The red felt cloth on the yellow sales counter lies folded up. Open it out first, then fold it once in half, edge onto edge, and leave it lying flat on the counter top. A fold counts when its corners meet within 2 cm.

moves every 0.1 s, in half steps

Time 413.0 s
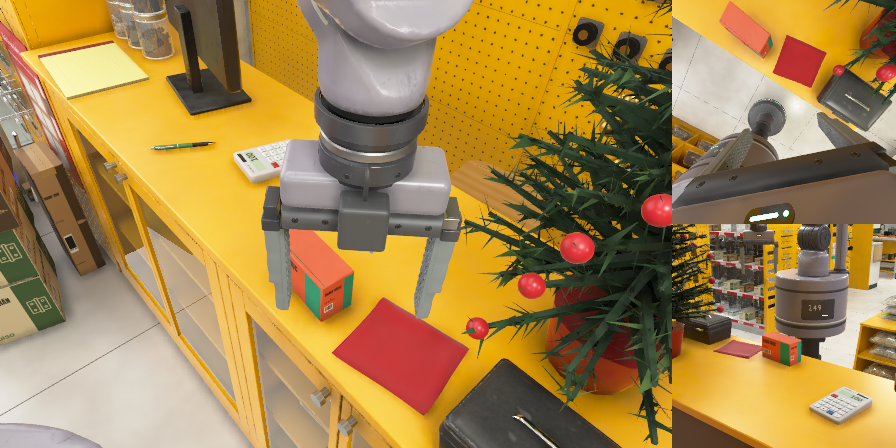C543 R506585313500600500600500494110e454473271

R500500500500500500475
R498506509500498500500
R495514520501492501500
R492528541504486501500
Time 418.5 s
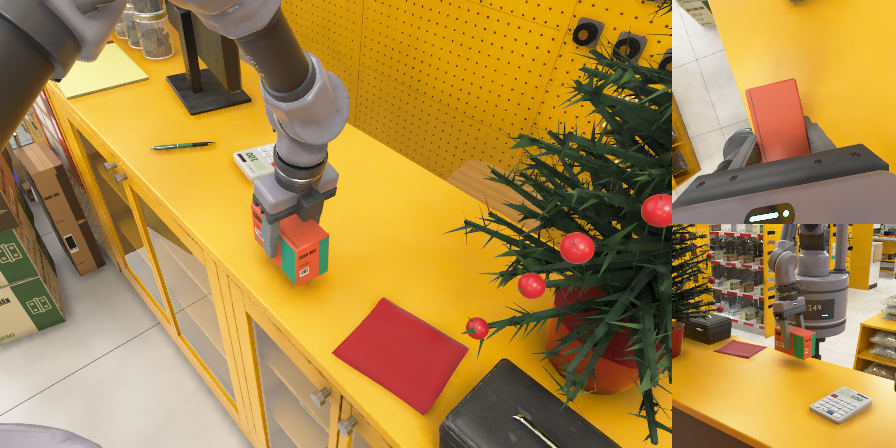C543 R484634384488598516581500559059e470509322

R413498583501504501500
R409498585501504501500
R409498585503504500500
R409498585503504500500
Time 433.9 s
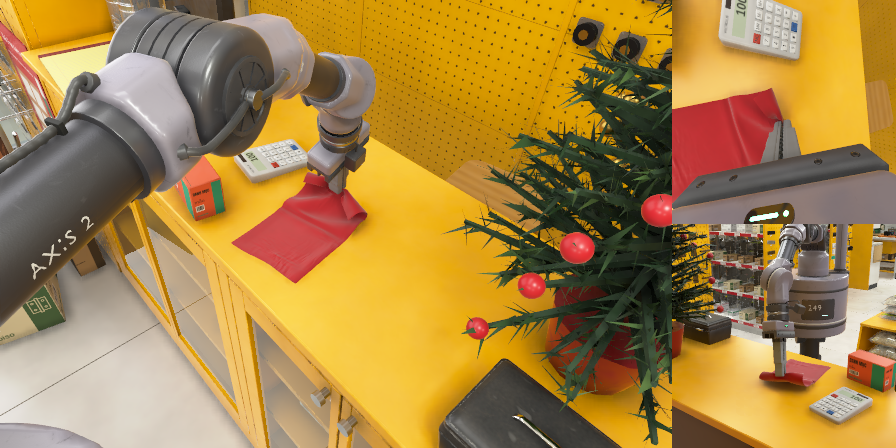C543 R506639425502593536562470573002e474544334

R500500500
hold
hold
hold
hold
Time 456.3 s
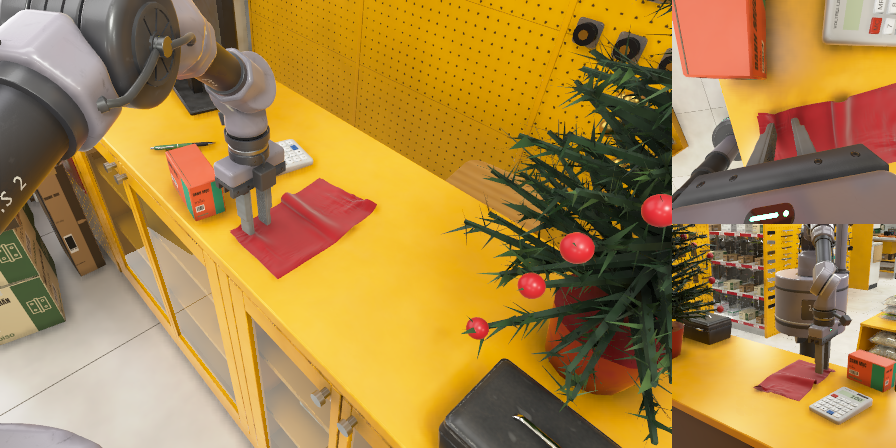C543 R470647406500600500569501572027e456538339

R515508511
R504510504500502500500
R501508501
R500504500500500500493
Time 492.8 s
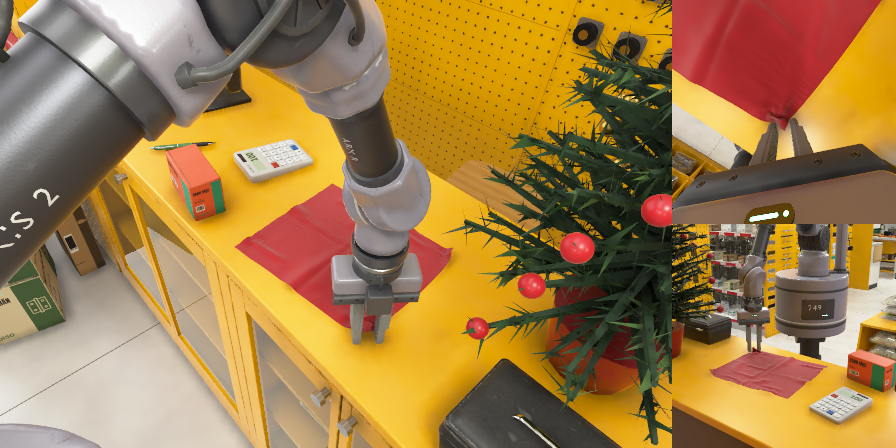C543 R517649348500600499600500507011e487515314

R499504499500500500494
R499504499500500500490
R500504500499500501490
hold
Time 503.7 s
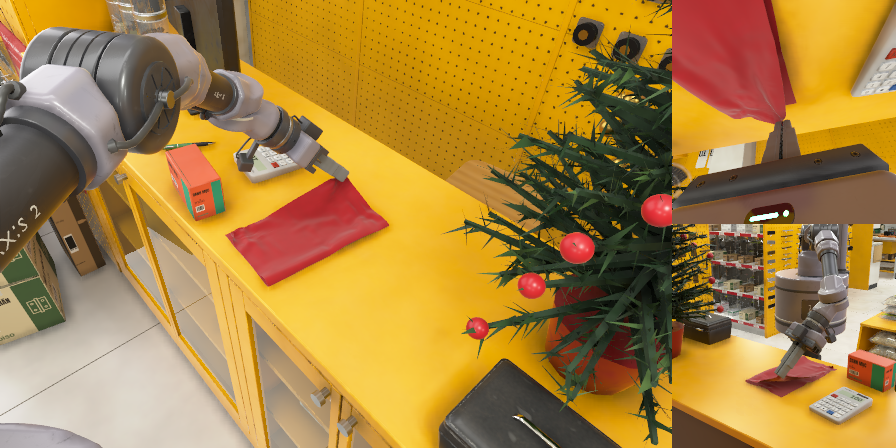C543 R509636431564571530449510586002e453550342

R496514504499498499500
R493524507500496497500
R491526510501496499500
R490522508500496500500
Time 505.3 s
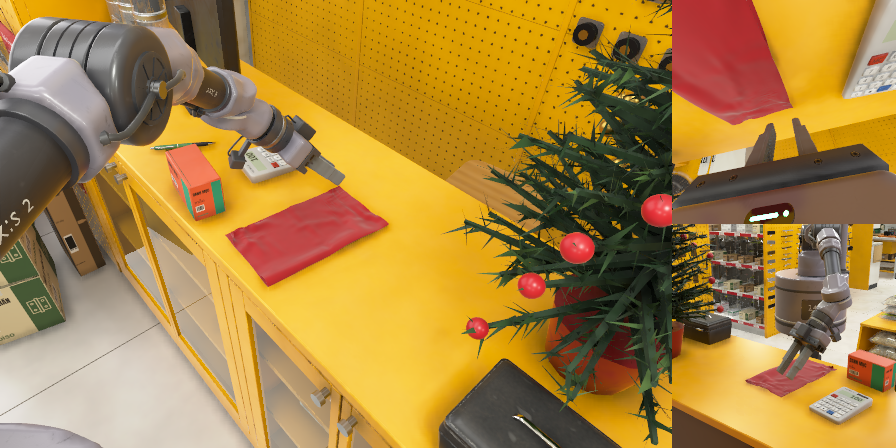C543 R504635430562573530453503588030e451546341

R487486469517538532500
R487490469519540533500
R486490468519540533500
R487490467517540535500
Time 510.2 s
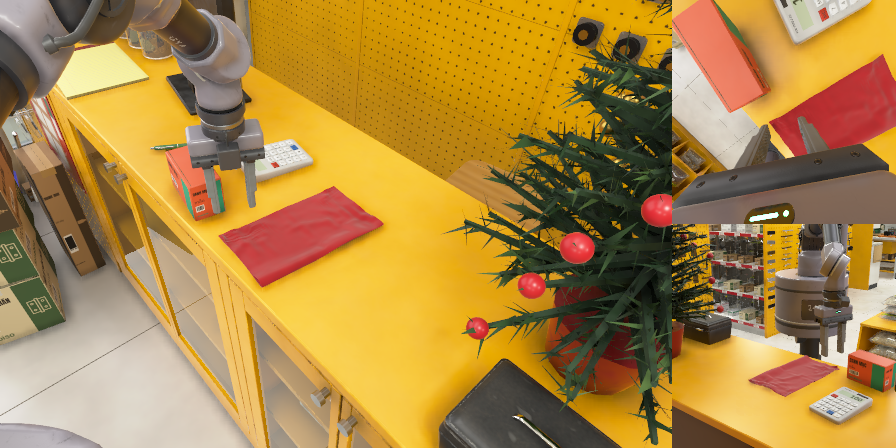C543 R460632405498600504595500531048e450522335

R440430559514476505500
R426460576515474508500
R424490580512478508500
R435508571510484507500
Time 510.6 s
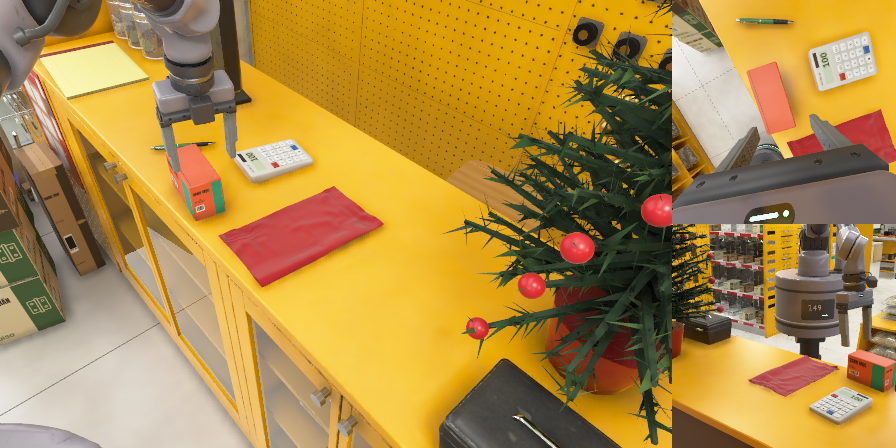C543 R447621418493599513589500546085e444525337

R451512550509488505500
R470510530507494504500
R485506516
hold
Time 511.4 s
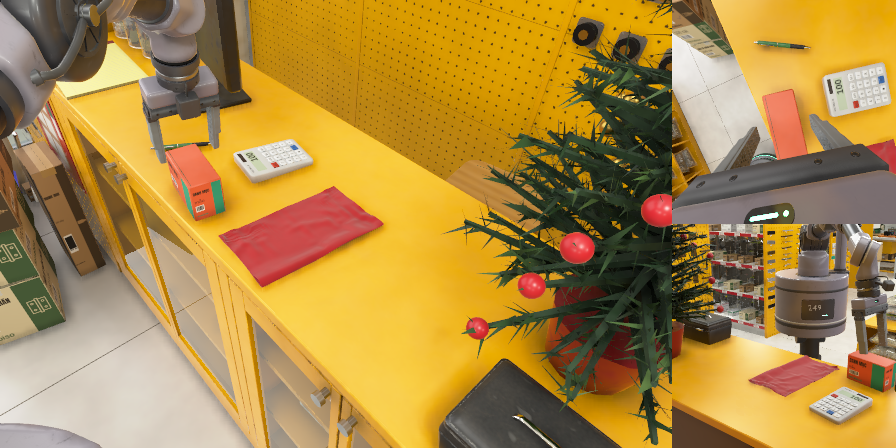C543 R438624428489598517585500552085e442533340

R503542497
R503556497
R501564499500500500496
R500562500
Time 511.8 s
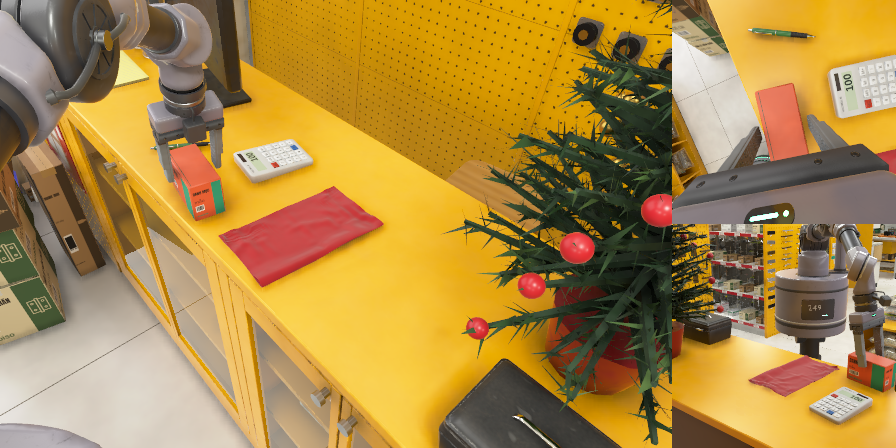C543 R439635427488598517585501553078e442539341

R499546501
R500528500501500499496
R500514500
R500504500501500501496
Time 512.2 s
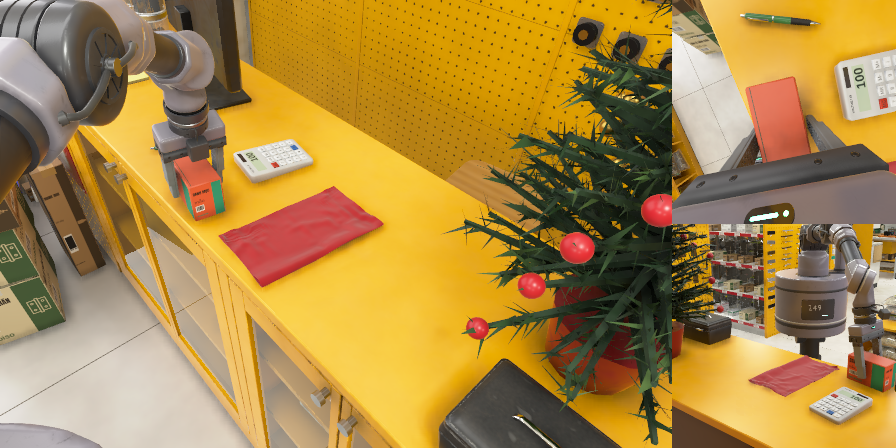C543 R439643427489598518585500553074e442544342

hold
R501500501500500500496
R500500500
R500500500500500500496
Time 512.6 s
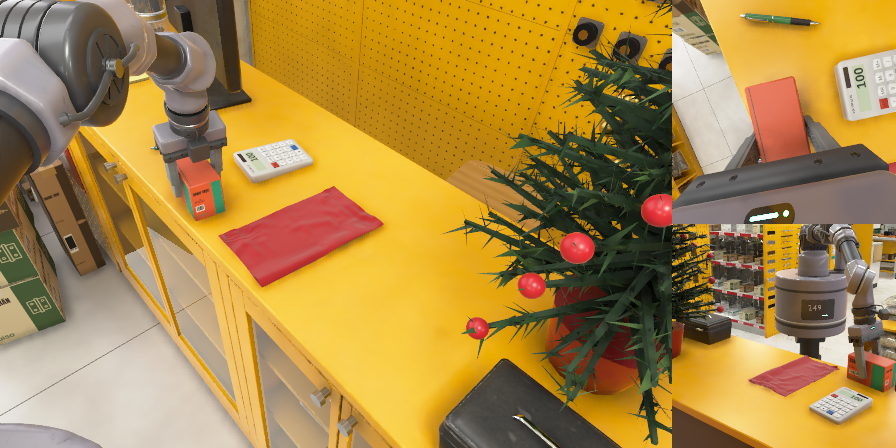C543 R439643427489598518585500553066e442544342

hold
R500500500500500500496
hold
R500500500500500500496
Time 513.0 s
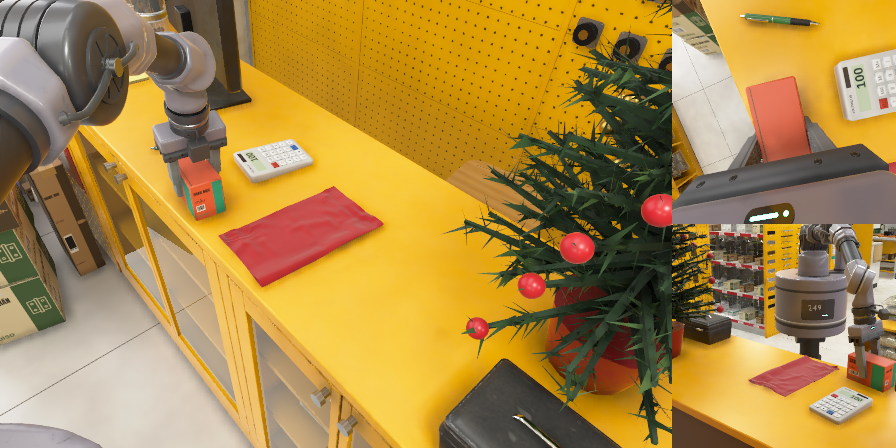C543 R439643427489598518585500553059e442544342

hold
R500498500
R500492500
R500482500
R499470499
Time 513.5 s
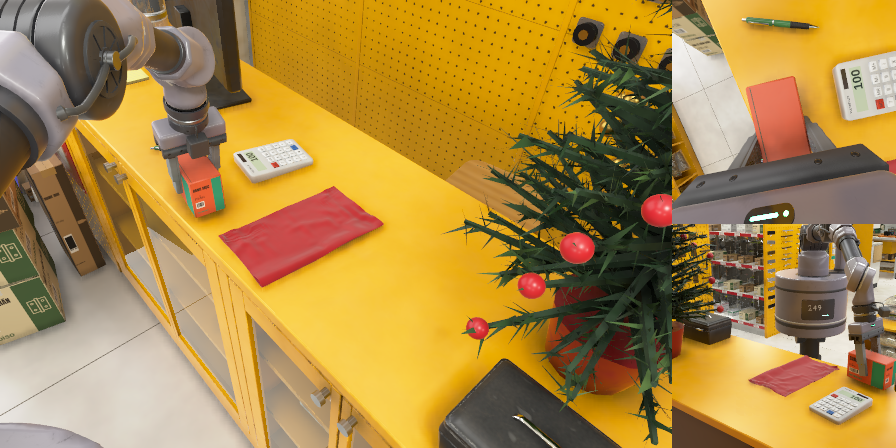C543 R439641427489598518585500553059e442543342

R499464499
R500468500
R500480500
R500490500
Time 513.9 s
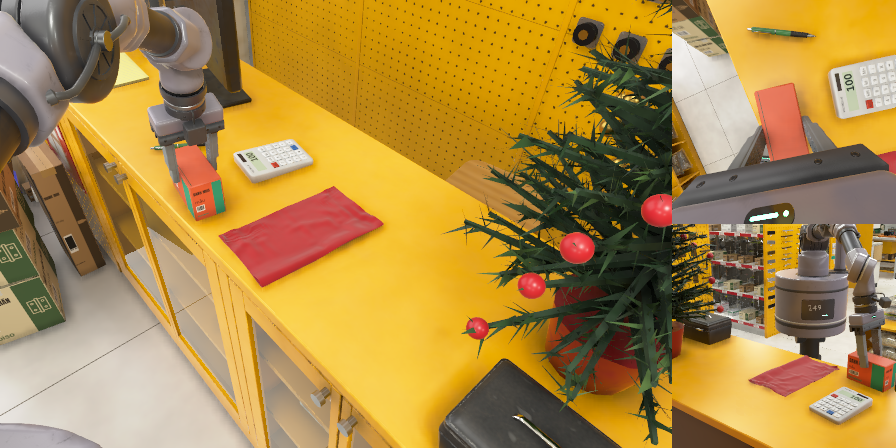C543 R439634427489598518585500553060e442538341

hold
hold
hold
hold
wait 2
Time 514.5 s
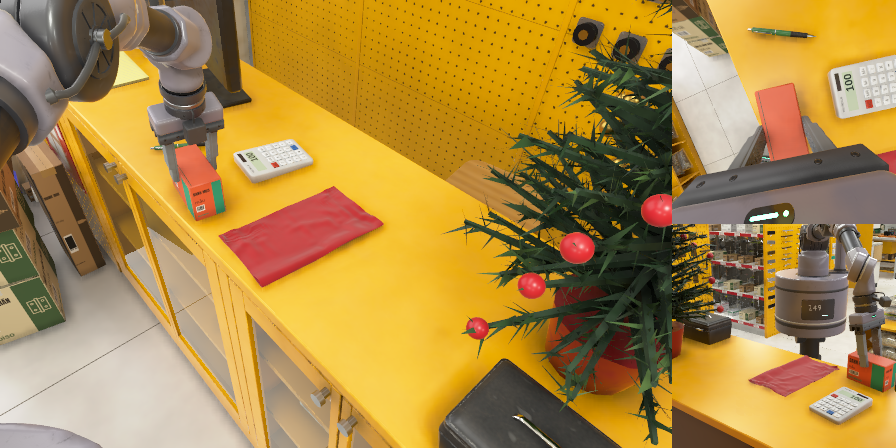C543 R439634427489598518585500553059e442538341

hold
R511496491
R523492478
R542486460
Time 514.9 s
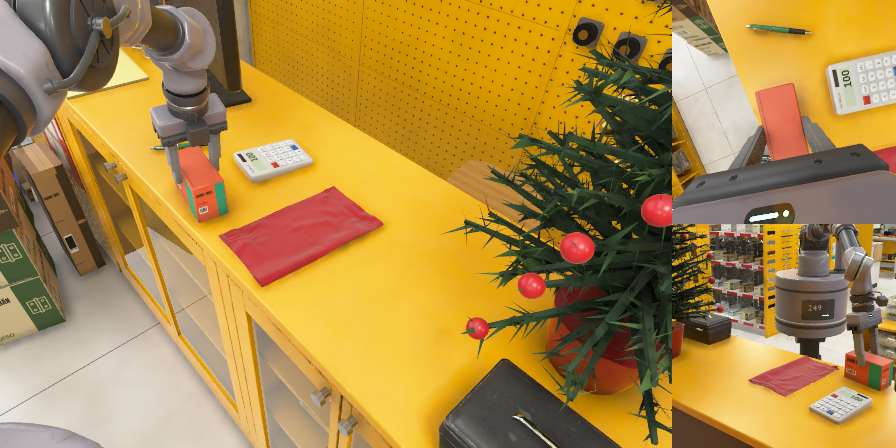C543 R441634425488598518585500553059e444534340

R560484441499500499500
R576488426
R587494419499496499500
R590496417
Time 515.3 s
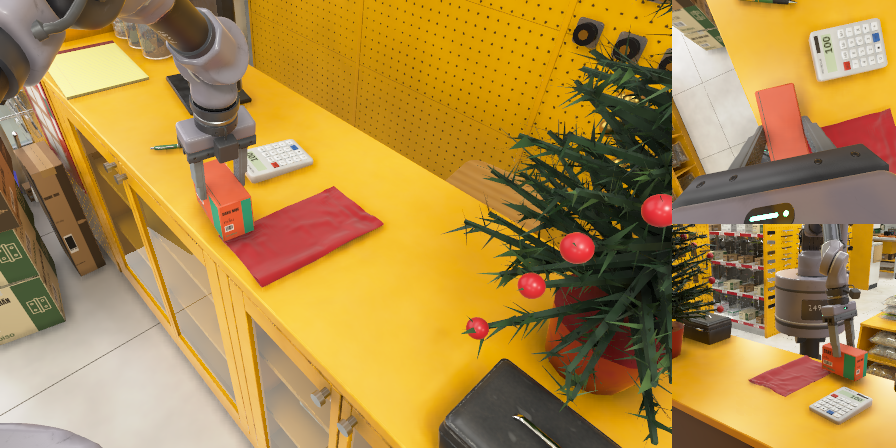C543 R457631410489598519584499554059e452519333

R589498414497496500500
R588500415497496500500
R590500417499496499500
R590500417497496497500
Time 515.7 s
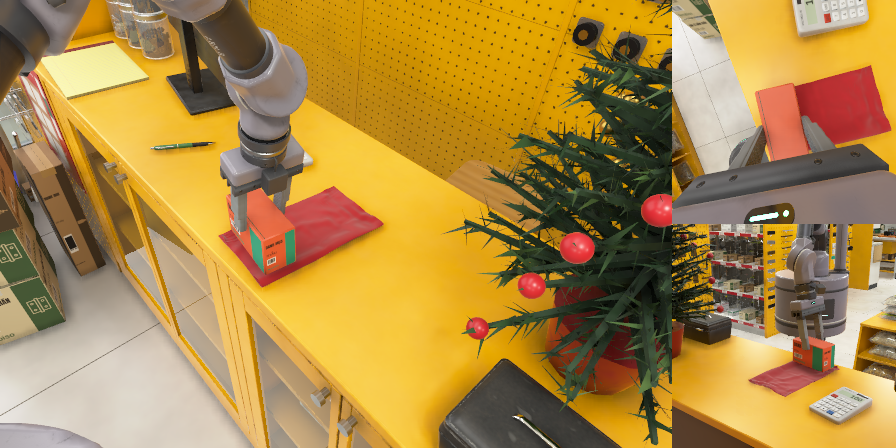C543 R476631391488598518583500556059e464509324

R590498417496496499500
R591498418499496499500
R587506419499496499500
R565530437
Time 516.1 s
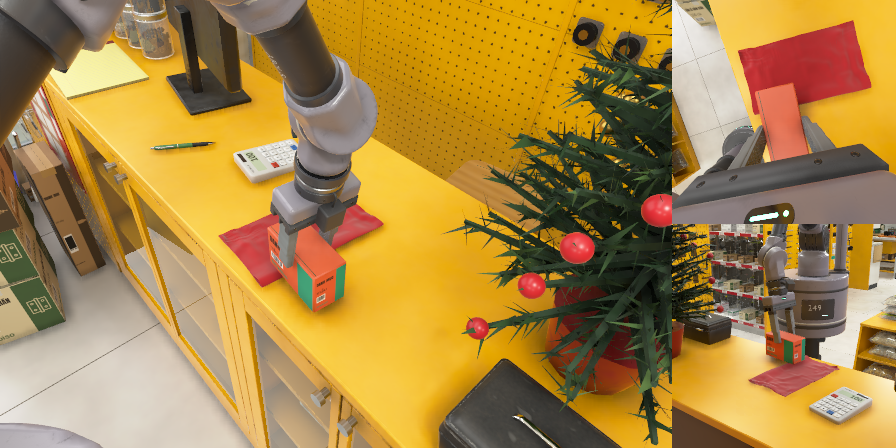C543 R495632372488598517581500559059e475505316

R541554461499498499500
R520554483
R508552494499498499526
R503538500
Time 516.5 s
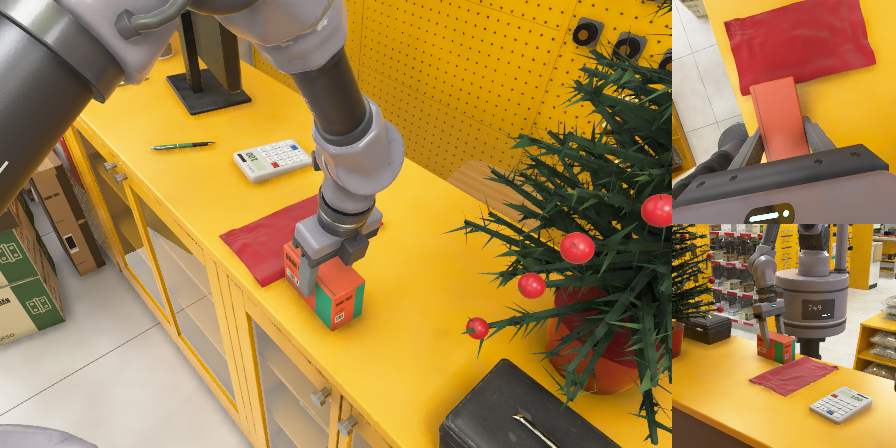C543 R500640367488598517580500559059e480510316

R501524501499500499500
hold
hold
hold
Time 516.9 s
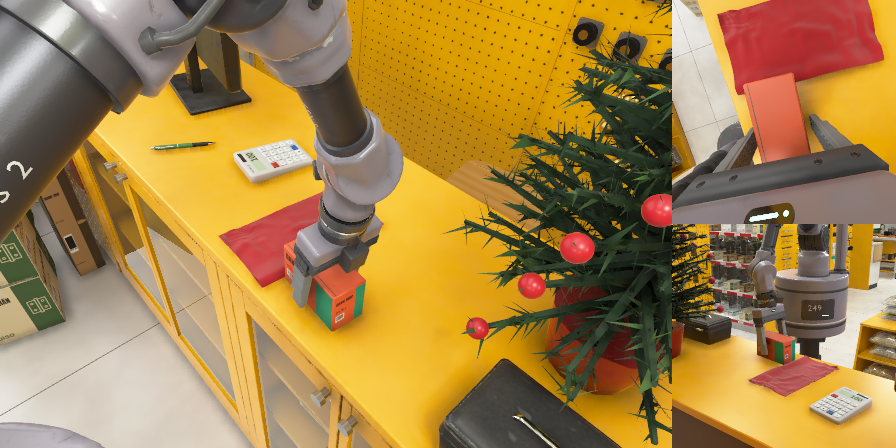C543 R501643367488598516580500559085e481512317

hold
hold
R500486500
R500468500
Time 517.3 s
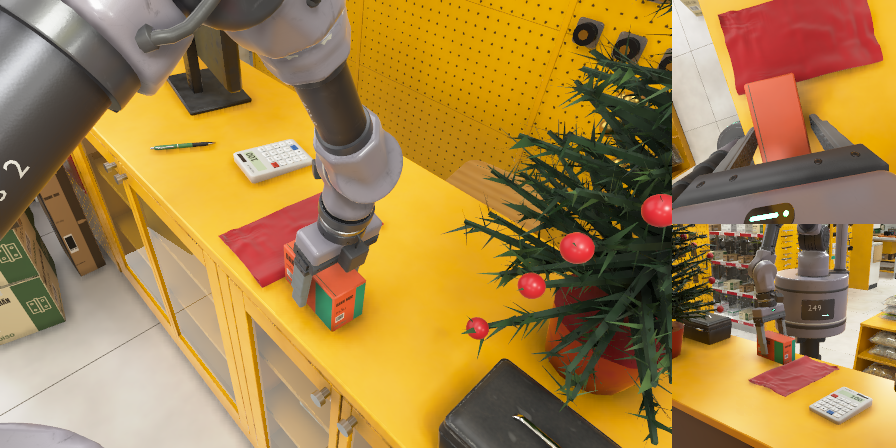C543 R501642367488598516580500559085e481511317

R500444500
R497424500
R488406495497498500500
R478396488494498497500
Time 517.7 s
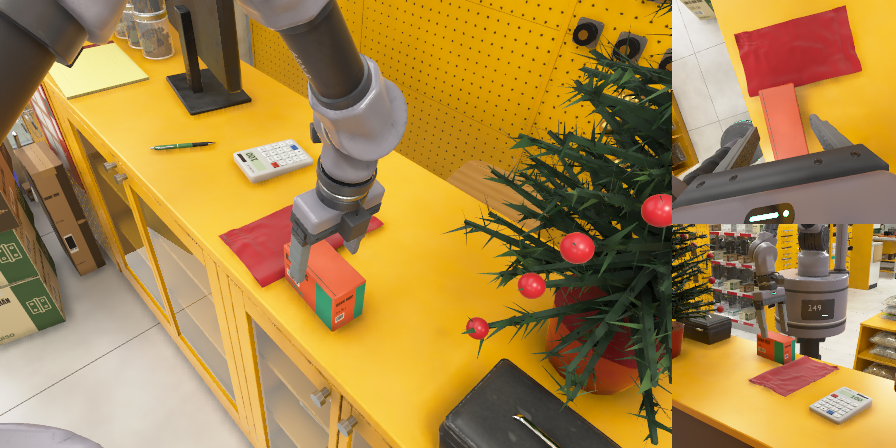C543 R500626366489598516580499560085e476501311

R468406482491500495500
R464426480490500493500
R470448486490500496500
R480468490491500498500
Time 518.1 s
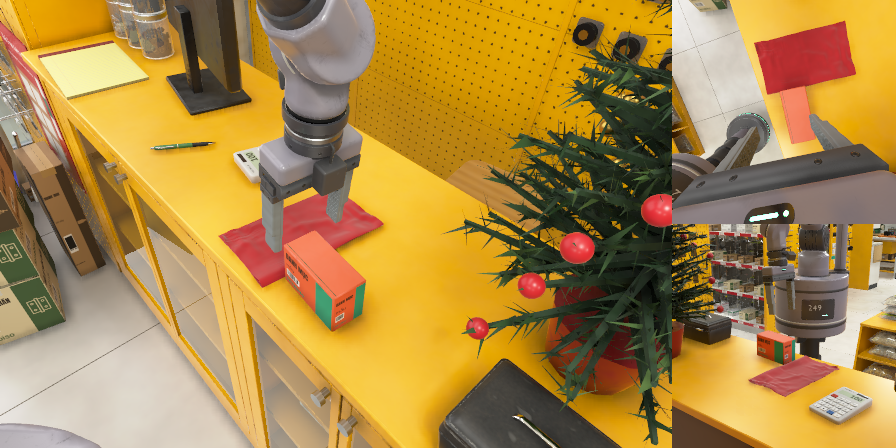C543 R492609363493599511580499560085e466490303

R491486495
hold
R500500500
hold
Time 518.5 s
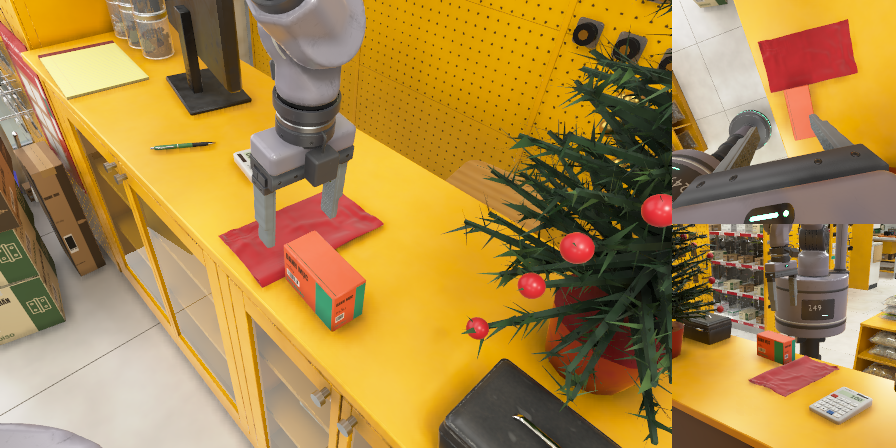C543 R491607362494599508580500560085e464489303

hold
hold
hold
hold
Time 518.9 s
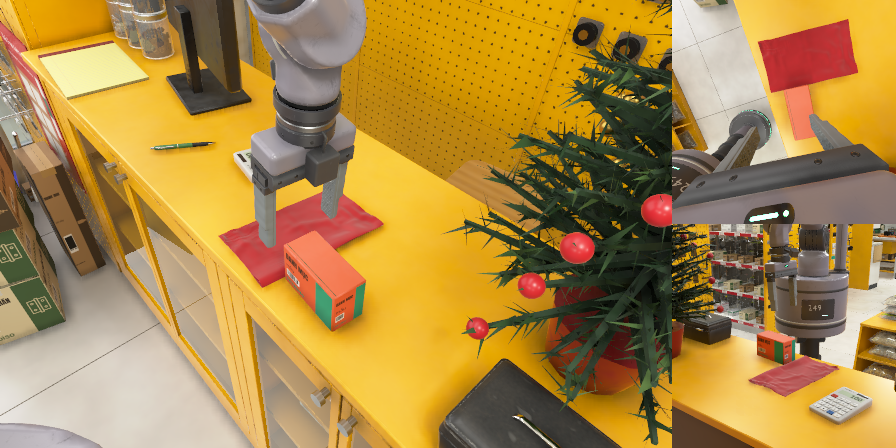C543 R491607362493599508580500560085e465489303

hold
hold
hold
hold
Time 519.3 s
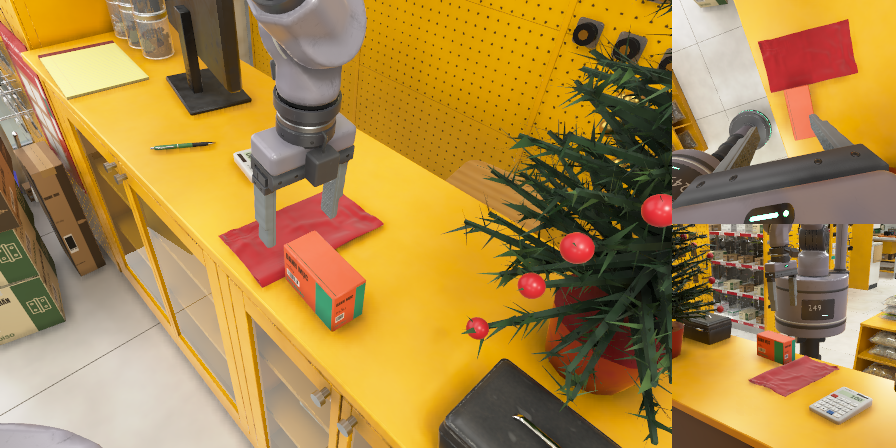C543 R491607362493599508580500560085e465489303

done
